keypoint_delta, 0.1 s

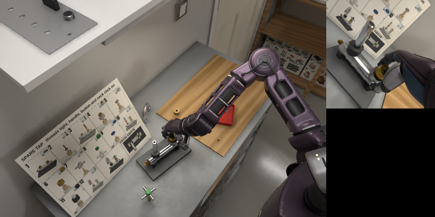R 26 874 521, 1 100 0, -79 0 61, 45, tips 13 10 104, 20 68 105, 5 68 105, -9 34 52, -19 34 46. Base. Camera 965, -1 79 61, 100 1 0

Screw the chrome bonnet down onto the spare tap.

R501501501506500524491500473t500500500i500500500m500500500r501499502l501498502 B500500500
